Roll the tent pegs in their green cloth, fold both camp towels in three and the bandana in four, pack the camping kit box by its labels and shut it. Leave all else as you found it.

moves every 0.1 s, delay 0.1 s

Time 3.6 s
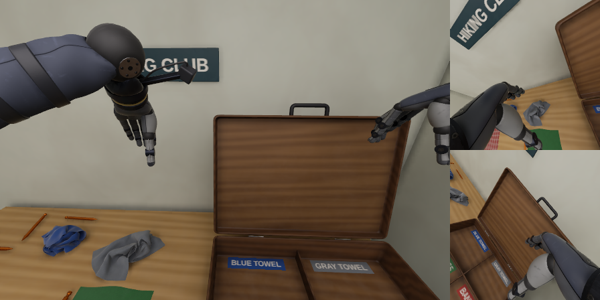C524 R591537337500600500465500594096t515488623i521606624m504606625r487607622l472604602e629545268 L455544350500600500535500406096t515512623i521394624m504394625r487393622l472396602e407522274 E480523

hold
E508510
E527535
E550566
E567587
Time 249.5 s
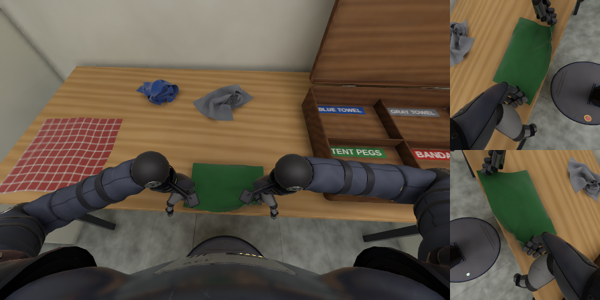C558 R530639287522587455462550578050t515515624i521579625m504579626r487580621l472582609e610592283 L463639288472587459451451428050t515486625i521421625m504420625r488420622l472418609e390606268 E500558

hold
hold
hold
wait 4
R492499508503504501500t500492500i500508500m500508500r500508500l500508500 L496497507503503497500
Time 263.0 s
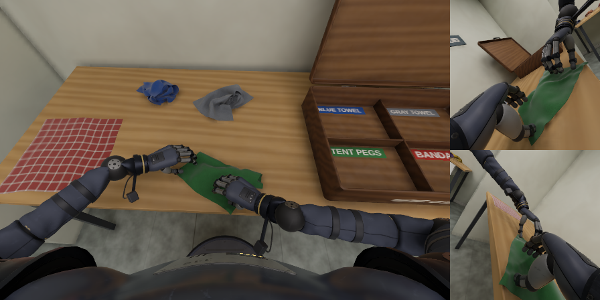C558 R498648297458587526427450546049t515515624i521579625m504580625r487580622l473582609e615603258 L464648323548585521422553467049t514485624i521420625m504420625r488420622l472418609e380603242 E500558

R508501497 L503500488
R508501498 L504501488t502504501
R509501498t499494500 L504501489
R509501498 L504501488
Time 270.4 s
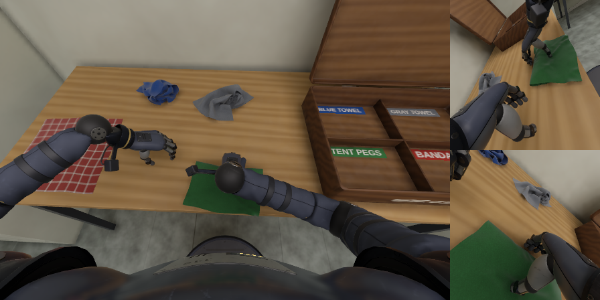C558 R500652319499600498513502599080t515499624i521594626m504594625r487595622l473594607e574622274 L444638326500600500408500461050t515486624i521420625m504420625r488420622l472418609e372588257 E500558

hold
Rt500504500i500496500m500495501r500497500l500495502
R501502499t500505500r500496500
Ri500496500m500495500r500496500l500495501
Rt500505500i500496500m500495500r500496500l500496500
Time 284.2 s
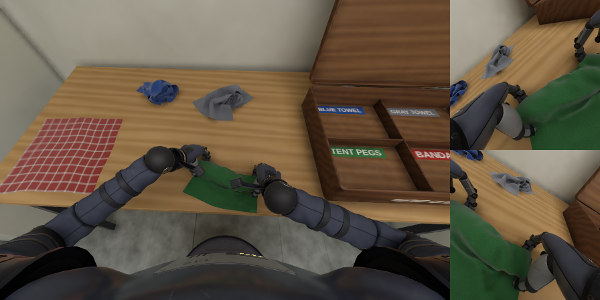C558 R524652310486599502521501598061t515510624i524583625m507589625r490540566l479539560e601616255 L476652326512599494460499408050t515483624i523417626m506417624r490460559l479460553e397616258 E500558

Rt500504500i500495500m500495500 Lt501492499i500508499m500510500l500499498
R499502499t500504500i500495500m500495500 Lt501492499i500508499m500509500r500499499
Rt500504500i500495500m500495500 L501501499t500493498i500508499m500508499l500499499
R498502499t500504500i500495500 Lt500493498i500507499m500507499r499499499
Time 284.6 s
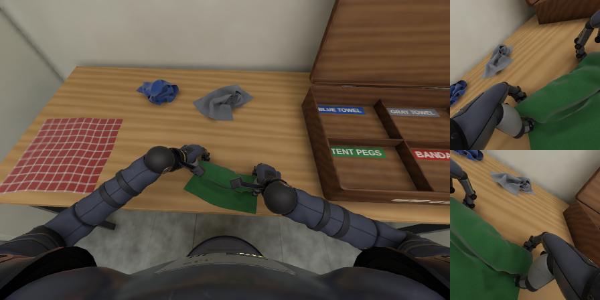C558 R524652310486599502521501598052t515515624i524576625m507586625r490540566l479539560e601616255 L476652326512599493460499408030t516473623i523427625m506429624r490459557l479459551e397616258 E500558

Rt500503500i500495500m500495501 Lt500494499i500506500m500506500r499499499
R499501500t500503500i500495500 L501500500t500495500i500505500m500504500
R499501500t500503500i500495500m500495501 L502500500t500495500i500505500m500504500r500499499
R498502499499500500500t500504500i500495500m500495500 Lt500495499i499506499m500504500
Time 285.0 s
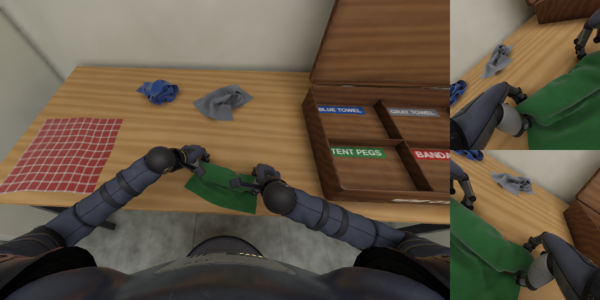C558 R524652310486599502521501598043t515518624i524570625m507583625r490540566l479539560e601617255 L477652326512599493460499408018t516467622i523433625m506435624r490458556l478458551e398617258 E500558

Rt500504500i500495500m500495500
R499502499t500504500i500495500m500495500 Lt500500501i500503500
Rt500504500i500495500m499495500 Lt500502501i500501500m500500501r500500501l500501501
Rt500504500i500495500 Li500501500r500500502
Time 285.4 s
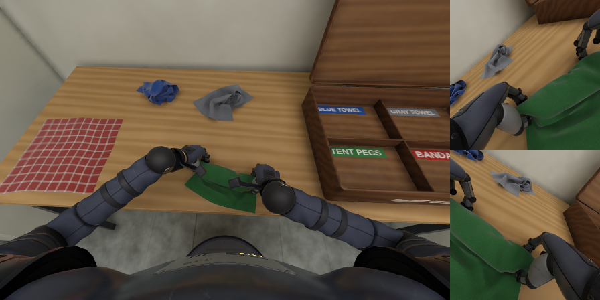C558 R524652310486599502521501598034t515523624i524564625m507579625r490540566l479539560e600617255 L477652326512599493460498408013t515466623i523436625m506439624r490457556l478458551e398617258 E500558

Rt500504500i500495500m500495500 Lt500499500i500502500m500501501l501501502
Rt500504500i500495500 Lm500501500
Rt500505500i500495500m500496500 Lt500498500i500503500
Rt500505500i500494500m500496501 Lt500497499i500503499m500502499
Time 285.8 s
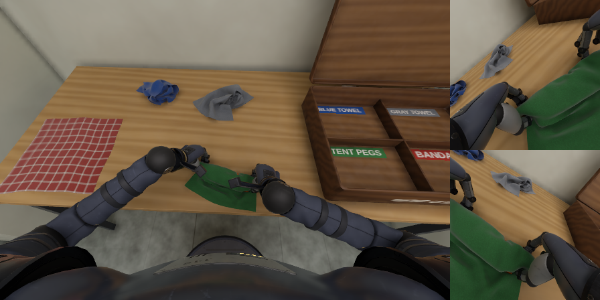C558 R523652310486599502521501598025t515527625i524558626m507575625r490540566l479539560e600617255 L477652326512599493460499408013t515466623i523437625m506440624r490457558l479459553e398617258 E500558

Rt500505500i500494500 Lt500497499i500503499m500502500l500500499
Rt500505500i500493500m500496501 Lt500497499i500503499m500502500r500500499
Rt500506500i500493499m500495500 Lt500500501i500502500m500500501
Rt500506500i499493498m500494500 Lt500499500
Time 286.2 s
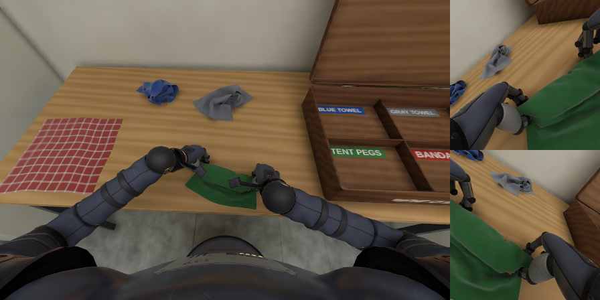C558 R524652310486599502521501598016t514531625i525553626m507572626r490540566l479539560e600617255 L477652326512599493460499408009t515464623i523438625m506442624r490457557l478459552e398617258 E500558

Rt501507499m500494499 Lt501497500i500503500m500501500
Rt501508499m500495500 Lt501495499i500504499m500502499
Rt501508499m499495500 Lt501494499i499505499m500503499l500499500
Rt501503499i499497499m499496500 Lm500503499
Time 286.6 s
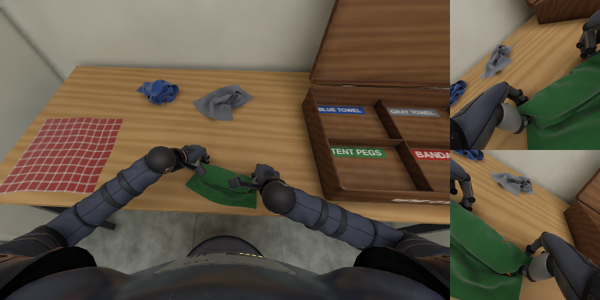C558 R523652310486599502521501598009t514534625i525550626m507565625r490540566l479539560e600617255 L477652326512599493460499408007t515463623i524439625m506443624r490457557l478459552e398617258 E500558

Rm500495500 Lt500499500i499503500m500501501r500500499
R500500500m500496500 L500499500m500500501r499500500
R500498500m500496500 L500497500t500498499i500504499m500501500r500500501l501501501
R500497500m500496500 L500497500
